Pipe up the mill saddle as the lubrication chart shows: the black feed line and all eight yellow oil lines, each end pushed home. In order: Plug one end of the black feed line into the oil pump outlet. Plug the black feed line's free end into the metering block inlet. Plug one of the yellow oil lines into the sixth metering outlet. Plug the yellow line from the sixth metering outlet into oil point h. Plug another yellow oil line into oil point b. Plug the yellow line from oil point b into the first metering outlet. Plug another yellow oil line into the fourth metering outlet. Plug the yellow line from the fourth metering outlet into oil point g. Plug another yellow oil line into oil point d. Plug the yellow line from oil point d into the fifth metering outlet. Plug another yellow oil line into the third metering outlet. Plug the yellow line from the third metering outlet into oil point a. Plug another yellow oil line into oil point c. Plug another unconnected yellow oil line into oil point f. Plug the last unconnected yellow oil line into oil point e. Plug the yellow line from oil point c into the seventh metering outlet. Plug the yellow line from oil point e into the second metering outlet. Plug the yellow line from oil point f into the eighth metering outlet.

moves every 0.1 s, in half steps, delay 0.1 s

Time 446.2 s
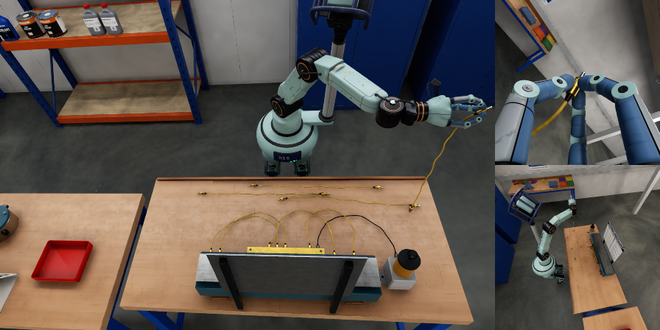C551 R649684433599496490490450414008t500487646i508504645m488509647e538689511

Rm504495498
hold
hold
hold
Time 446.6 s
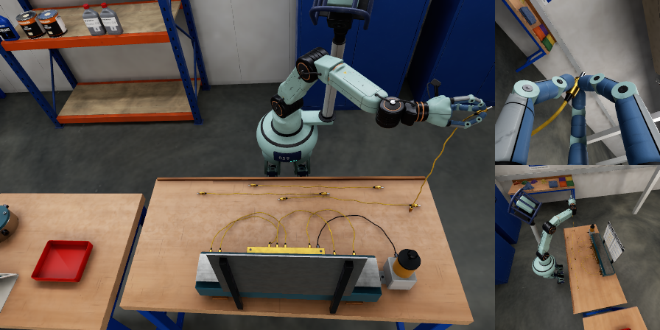C551 R649684433599496490490450414008t500487646i508504645m488509647e538689511

hold
hold
hold
hold
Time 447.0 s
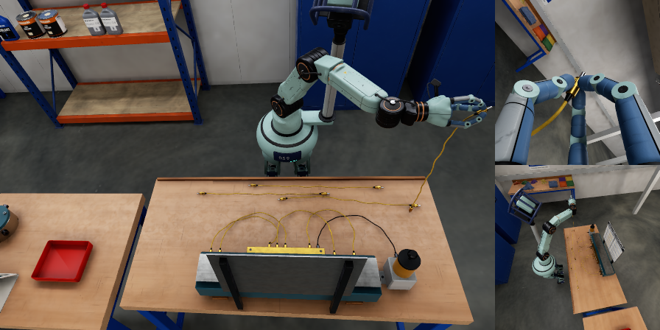C551 R649684433599496490490450414008t500487646i508504645m488509647e538689511

hold
Ri500499500m504496498
hold
hold
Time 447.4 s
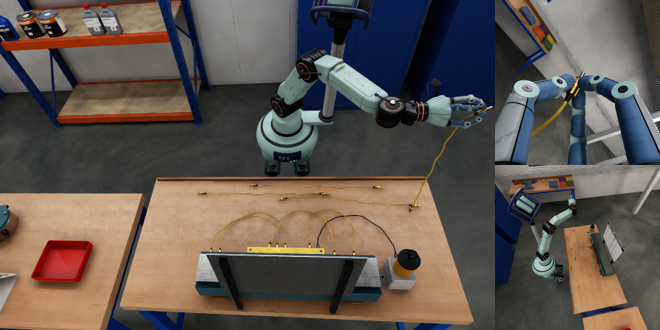C551 R649684433599496490490450414009t500487646i508504645m488509647e538689511

hold
hold
hold
hold
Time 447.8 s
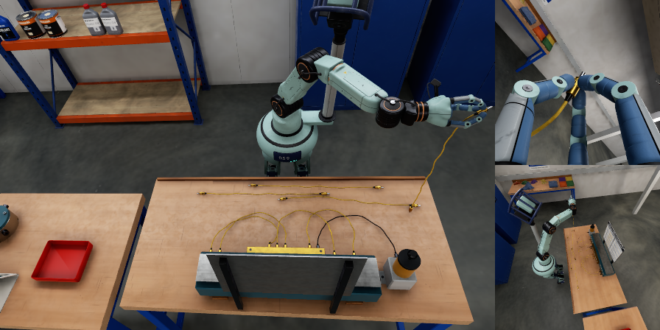C551 R649684433599496490490450414009t500487646i509504645m489509647e538689511

hold
hold
hold
hold
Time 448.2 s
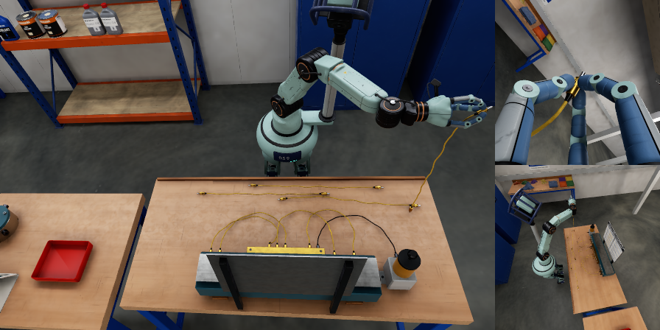C551 R649684433599496490490450414009t500487646i509504645m488509647e538689511

hold
hold
hold
hold
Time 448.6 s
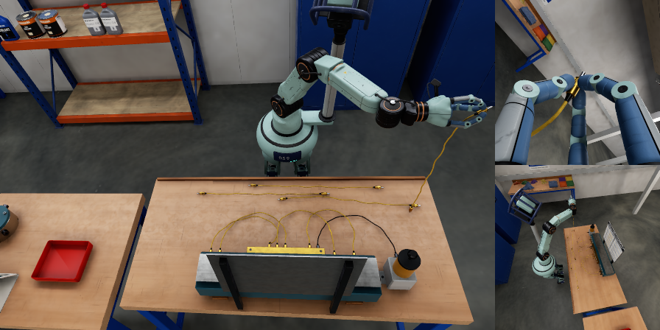C551 R649684433599496490490450414009t500487646i509504645m488509647e538689511

hold
hold
hold
hold
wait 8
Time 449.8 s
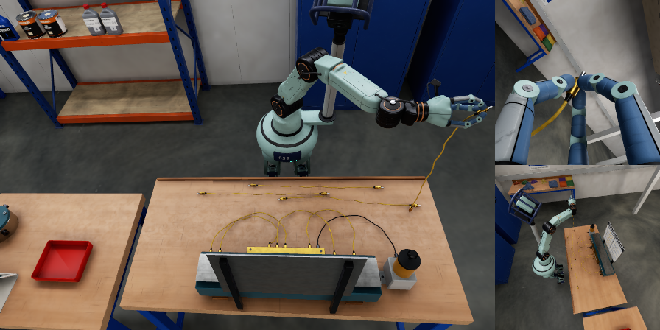C551 R649684433599496490490450414009t500487646i509504645m488509647e538689511

hold
hold
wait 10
Rm505495497
hold
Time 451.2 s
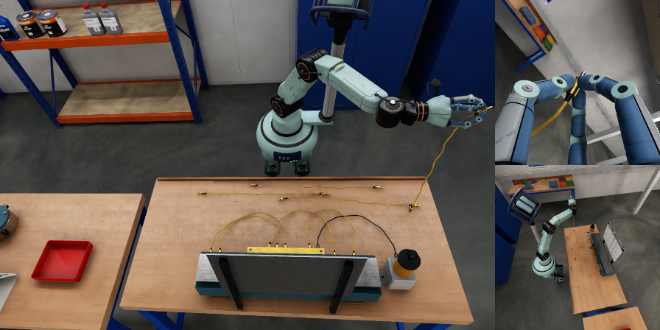C551 R649684433599496490490450414009t500487646i509504645m488509647e538689511

hold
hold
hold
hold
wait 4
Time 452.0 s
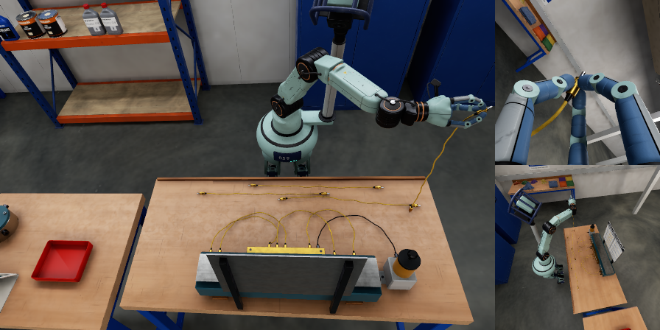C551 R649684433599496490490450414008t500487646i509504645m489509647e538689511

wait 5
Ri500501500m504495497
hold
hold
hold
hold
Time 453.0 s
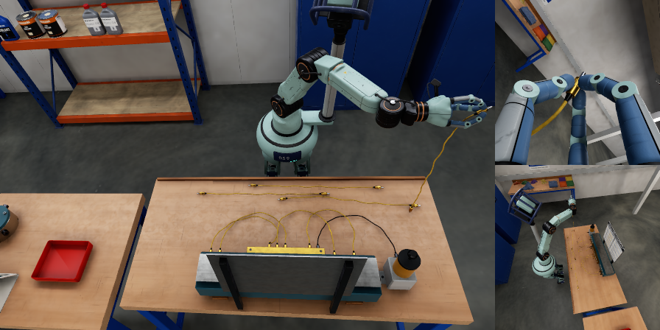C551 R649684433599496490490450414009t500487646i509504645m489509646e538689511

hold
hold
hold
hold
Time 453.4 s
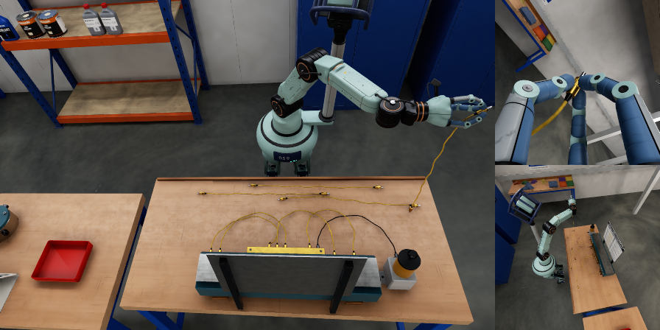C551 R649684433599496490490450414009t500487646i509505645m489509646e538689511

hold
hold
hold
hold
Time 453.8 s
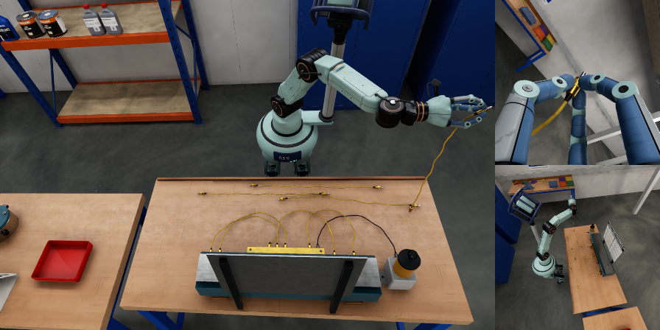C551 R649684433599496490490450414009t500487646i509505645m489509646e538689511

hold
Ri500499500m504496498
hold
hold
hold
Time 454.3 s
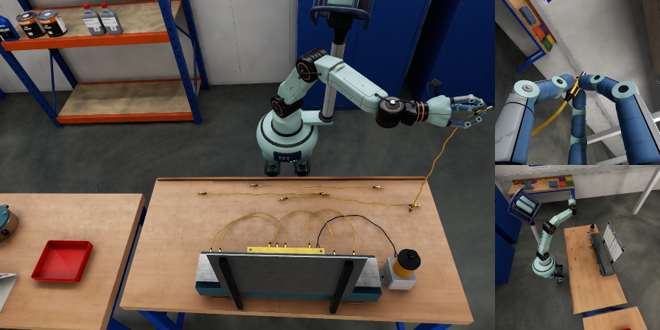C551 R649684433599496490490450414009t500487646i509504645m489509646e538689511

hold
hold
hold
hold
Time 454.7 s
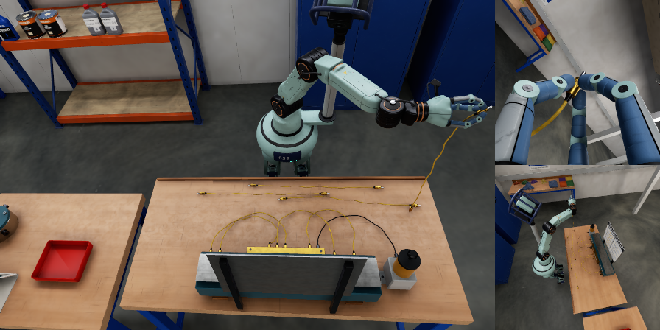C551 R649684433599496490490450414009t500487646i509504645m489509647e538689511

hold
hold
hold
hold
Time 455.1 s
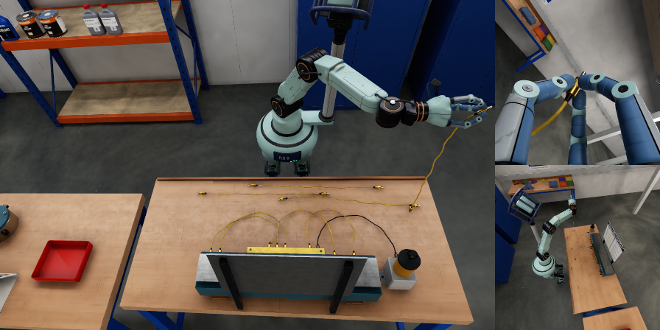C551 R649684433599496490490450414009t500487646i509504645m489509647e538689511

hold
hold
hold
hold
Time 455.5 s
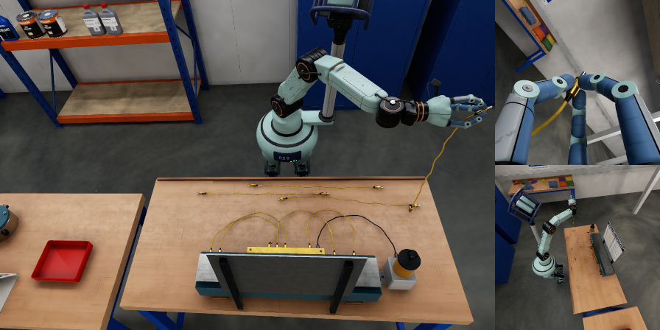C551 R649684433599496490490450414009t500487646i509504645m489509647e538689511

hold
hold
hold
hold
hold
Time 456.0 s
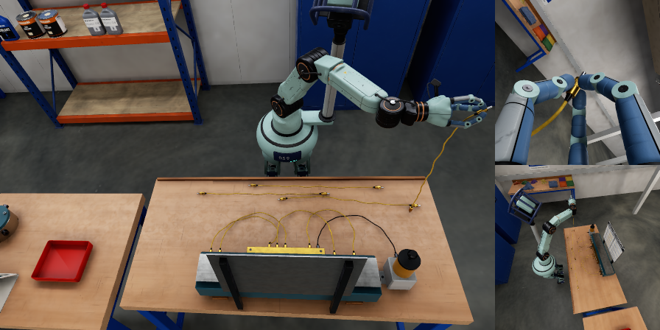C551 R649684433599496490490450414009t500487646i509504645m489509647e538689511

hold
hold
hold
hold
hold
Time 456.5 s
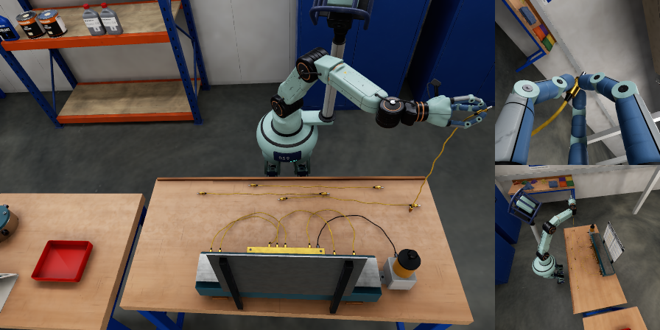C551 R649684433599496490490450414009t500487646i509504645m489509647e538689511

hold
hold
hold
hold
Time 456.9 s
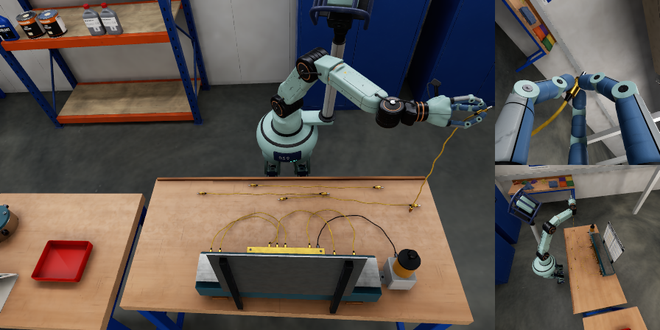C551 R649684433599496490490450414009t500487646i509504645m489509647e538689511

hold
hold
Ri498500500
hold
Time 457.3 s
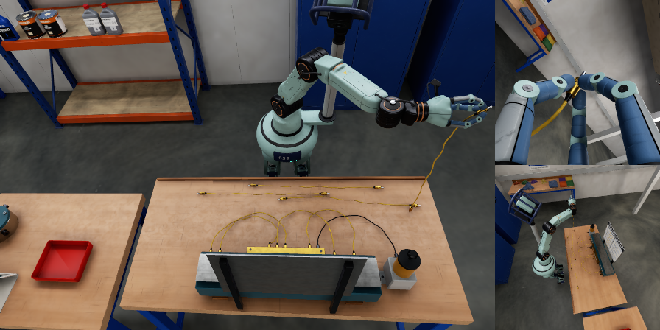C551 R649684433599496490490450414009t500487646i509504645m489509647e538689511

hold
hold
hold
hold
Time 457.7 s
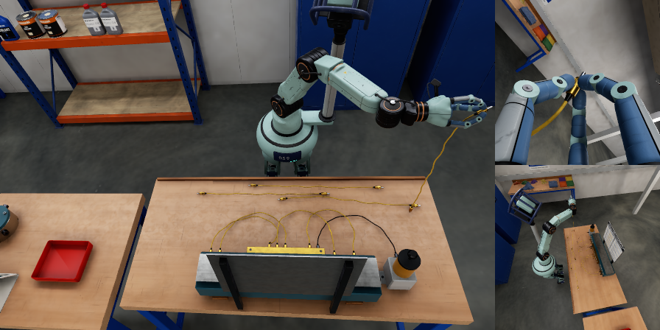C551 R649684433599496490490450414009t500487646i509504645m489509647e538689511

hold
hold
hold
hold
hold
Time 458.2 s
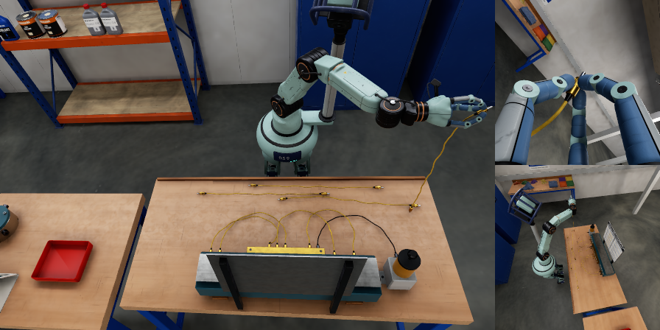C551 R649684433599496490490450414009t500487646i509504645m489509647e538689511

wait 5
R495502481
R487506460
R473514444501502502500t500503499i500500499m503495498
R456522444501504504500
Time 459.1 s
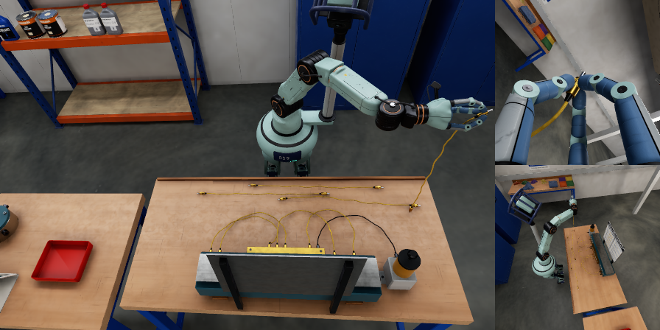C551 R648684429599497490490450414009t500487646i509504645m489509647e539691508

R438530459500506506500
R425536476501506508500i499500500
R417540483502508510500
R417544483502512510500
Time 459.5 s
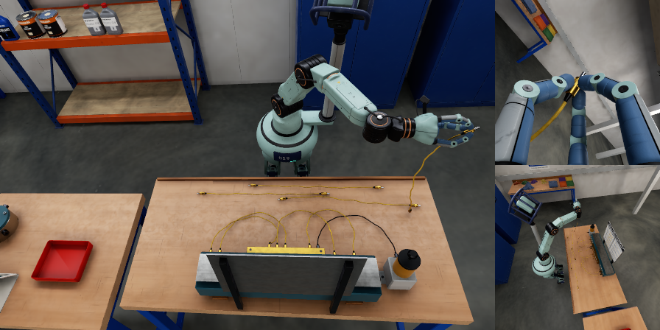C551 R635691419599501487489450414009t500487646i509504645m488509647e535691506

R420548485502518510500
R421548487504522511500t500504498i498499499m504496498
R422544486505526513500t500505498
R422540486505528513500
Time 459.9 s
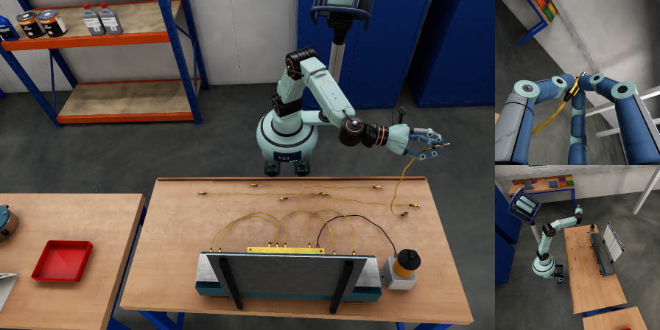C551 R616701415596508474482451415009t500487646i508504645m488509647e527686513

R423540488504528511500
R426540489504528511500m505495497
R428544490504530511500
R431544491506530511500t500503499i500499500m504496498
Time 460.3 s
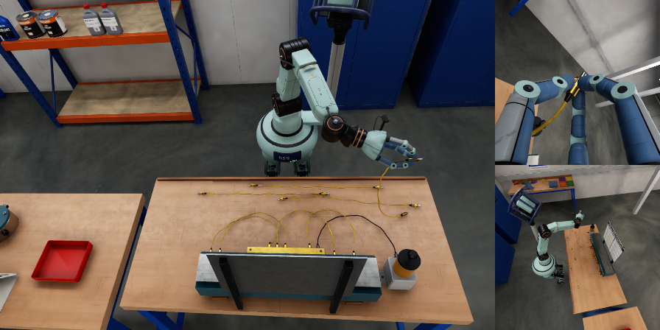C551 R599711412588517455468451419008t500488646i508504645m488509647e521681522

R437546496507532508500t500503498
R440546499507534506500m503496498
R444548499507534506500
R446550498509536507500m504496498
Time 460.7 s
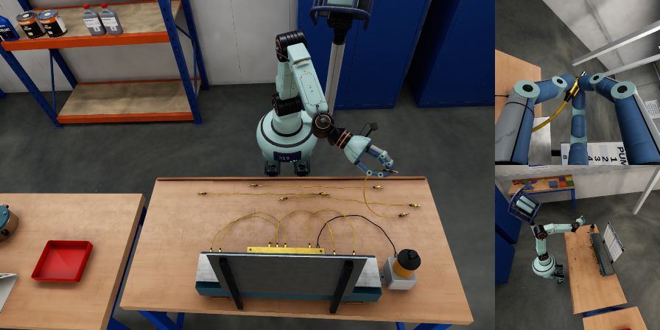C551 R584721410574524437452452426008t500487646i508504645m489509647e519678530

R445550497509536507500t500504498m504495497
R445550497507534506500t500505498
R442550498507536506500
R442550500508536505500
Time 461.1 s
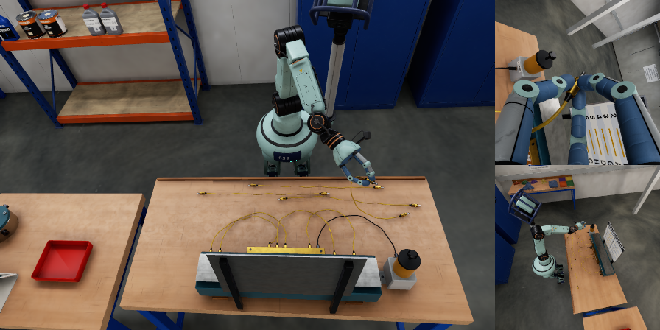C551 R572732409554530421436454438008t500487646i508504645m489509646e517677535

R449546501508532505500
R456542501506530504500
R461544504505530502500
R462546507505532502500
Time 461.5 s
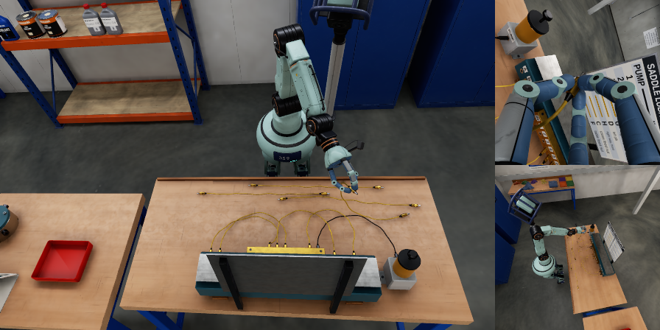C551 R560742409532536413425454453008t500487646i508504645m489509646e517677536

R462550512504534501500
R457556516504536501500
R455556516504536501500
R456556518504538501500
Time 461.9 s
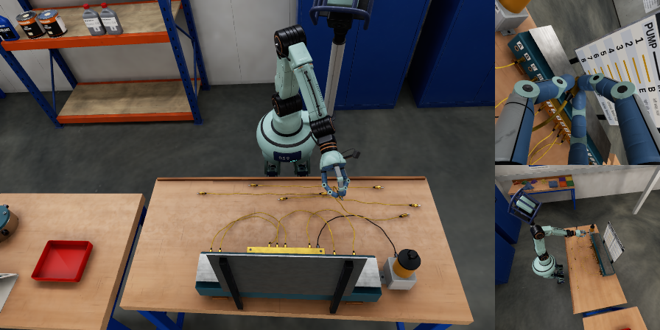C551 R551753412511539409416455471008t500487646i508504645m489509646e519677534

R456556518504538501500
R457558518504536501500
R459558515504536501500
R457558511504538501500
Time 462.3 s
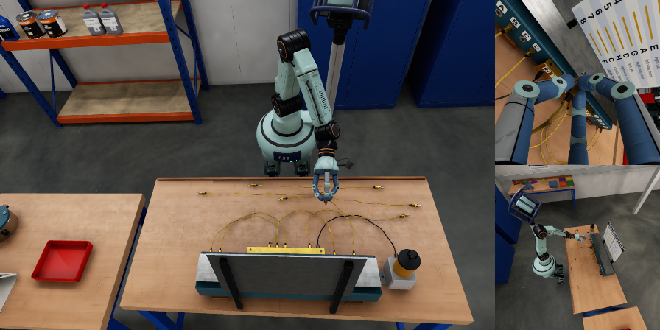C551 R541766416486542411411456493008t500487646i508504645m489509646e522679528

R459556511504536499500
R461556514504536499500
R463554522504536499500
R463552533506536498500
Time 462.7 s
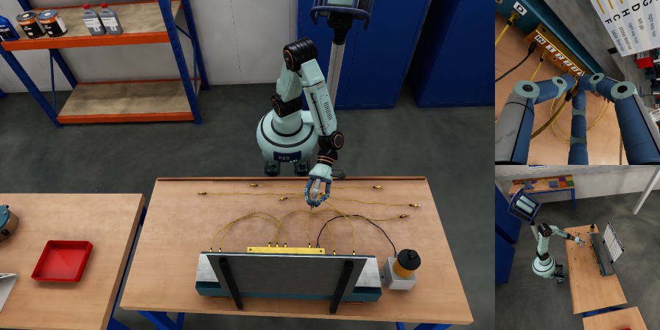C551 R531779419463546419412456516008t500487646i508504645m489509646e527683518

R463552543506534498500
R462558554503534497500
R464560558503534497500
R461558561505534496500t500504498m503496498
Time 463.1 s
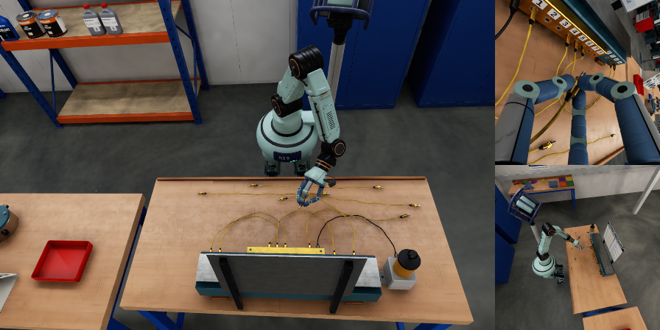C551 R522791429445549432417457537008t500487646i508504645m489509646e532687511

R463552561505534496500m504495498
R463554561505534496500
R465558555505534496500
R465560555503532497500
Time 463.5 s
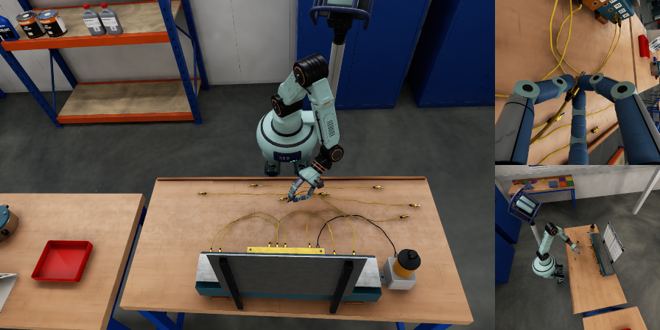C551 R513803443431552450428458555008t500487646i508504645m489509647e535692505

R472550544501526497500
R484528525502514499500i501500500m503496498
Rt500503499
hold
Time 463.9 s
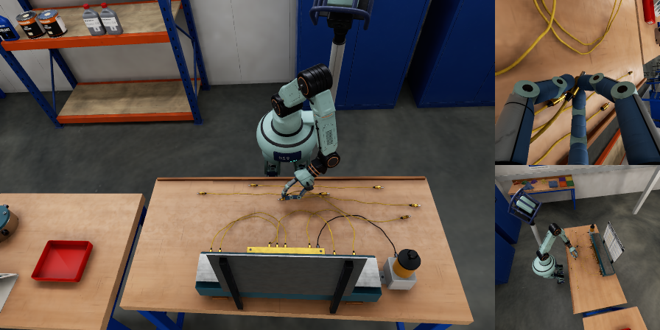C551 R507813452424554464438458567008t500487646i509504645m489509647e538697498

Ri499500500
hold
hold
R494522513500508500500
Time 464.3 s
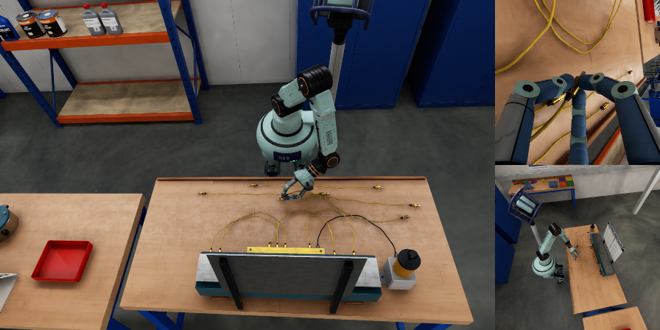C551 R507813452424554464438458566009t500487646i509504645m489509647e538697498

R488542526500514500500
R490540525500514500500
R494528517500510500500
R497520510
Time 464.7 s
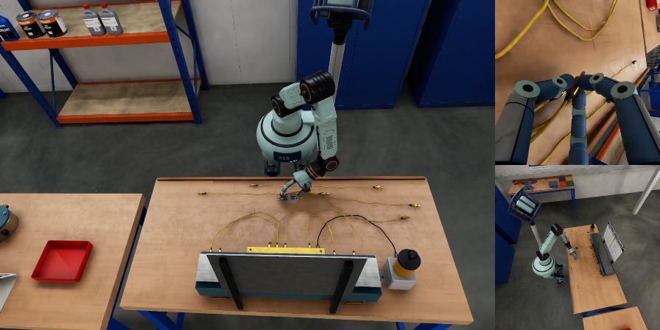C551 R505820456421554470444458571008t500487646i509504645m489509647e540702494

R499516503
R502514499
R501510497
R502510499
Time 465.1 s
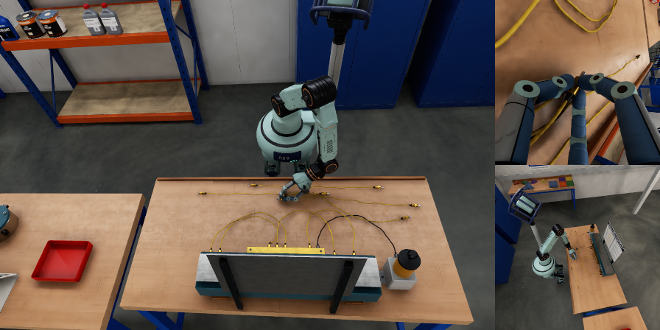C551 R505824458421554472445458572008t500487646i509504645m489509647e541705491

R500510500
R500508500
Rm501495499
hold
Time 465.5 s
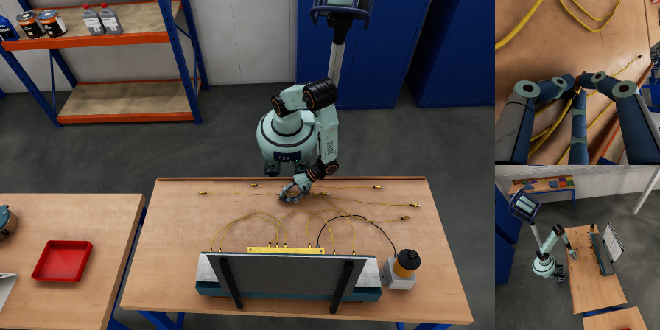C551 R505825457421554471445458572010t500488646i512505646m489509646e542706490

Ri495499498
Rt500503498i494499497m503496498
R498500501
R499488498t501504498m504497498
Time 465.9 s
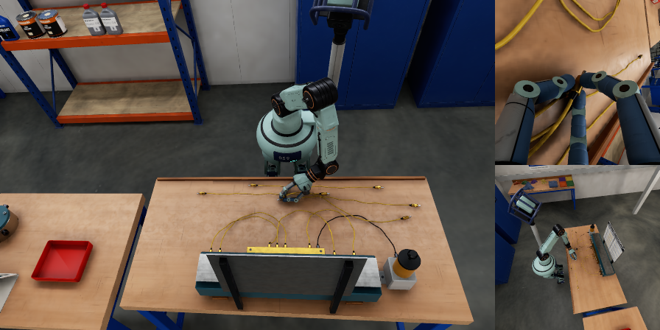C551 R505825457421554471445458572010t500488646i512505646m489509647e542706490

R499472496i492497496m505497497
R491462486500492500500t500503499i495497498m504498498
R480460475498482501500
R472464463497476503500m504499498
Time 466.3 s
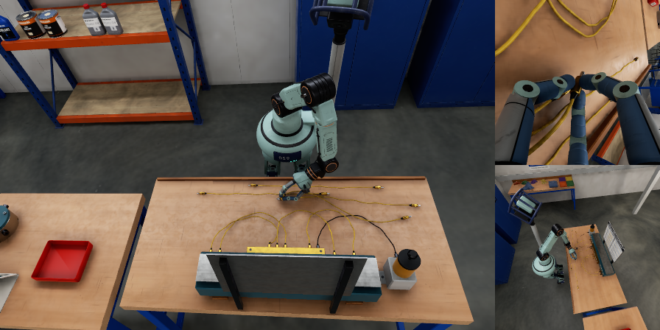C551 R504820456422554470443458571009t500488646i510505645m488508646e540702493

R468470460497472503500
R468472459499470503500
R468472459499470503500i494497497m505498498
R470474458497470503500t500504498m506497498
